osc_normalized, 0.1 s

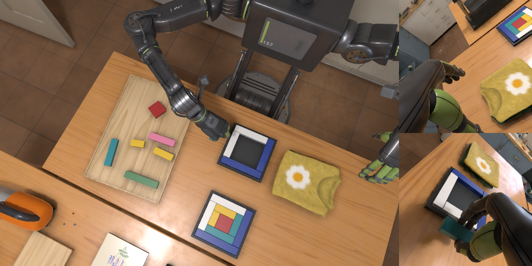R 428 -90 76, 0 5 -100, 4 100 5, 21, tips 14 28 124, 24 64 126, 6 64 126, -10 43 56, -22 42 51. L 384 329 291, 0 0 -100, -100 0 0, 96, tips 15 12 123, 21 -106 124, 4 -106 125, -13 -107 122, -28 -104 102. Base. Camera 692 -32 1014, -24 -12 -96, -41 91 -1

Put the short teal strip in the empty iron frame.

[0.001, 0.120, 0.005, -0.002, 0.002, 0.007, 0.88, 0.000, 0.000, 0.000, 0.000, 0.000, 0.000, 0.000, 0.000, 0.000, 0.000, 0.000, 0.000, 0.000, 0.000, 0.000, 0.000, 0.000, 0.000, 0.000, 0.000, 0.000, -1.00, 0.000, 0.000, 0.000, 0.000, 0.000, 0.000, 0.000, 0.000, 0.000, 0.000, 0.000, 0.000, 0.000, 0.000, 0.000, 0.000, 0.000, 0.000]
